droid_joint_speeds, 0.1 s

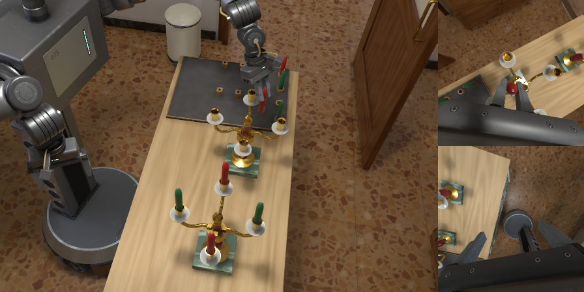R joints 153 53 -125 133 -80 37 -152, 360 -360 1240, 0 0 -100, -72 -70 0, 110. L joints 107 26 -101 73 -71 5 113, 703 215 1167, 37 -14 -92, -43 -90 -4, 19. Torso joints 825. Base. Camera 951 -783 2200, -23 57 -79, 91 41 4

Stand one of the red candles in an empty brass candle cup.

[-0.03, 0.02, -0.01, 0.02, 0.02, -0.04, 0.02, 0.00, 0.18, -0.56, -0.10, -0.27, -0.11, 0.15, 0.28, 0.92, 0.015, 0.000, 0.000, 0.00]
